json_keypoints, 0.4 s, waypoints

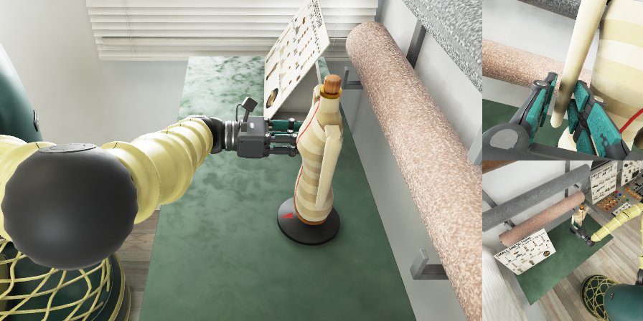R 748 -360 175, 93 -36 -3, -36 -93 -1, 27. Base. Camera 373 -929 698, 28 70 -66, 93 -36 1
{"arm": {"points": [636.2, -317.0, 178.2, 756.6, -337.7, 175.3, 739.9, -381.7, 175.1]}, "base": [0.0, 0.0, 0.000]}

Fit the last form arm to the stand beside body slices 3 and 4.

{"arm": {"points": [564.8, -290.2, 179.1, 685.3, -310.9, 176.3, 668.5, -354.9, 176.0]}, "base": [-0.1, 0.0, 0.000]}
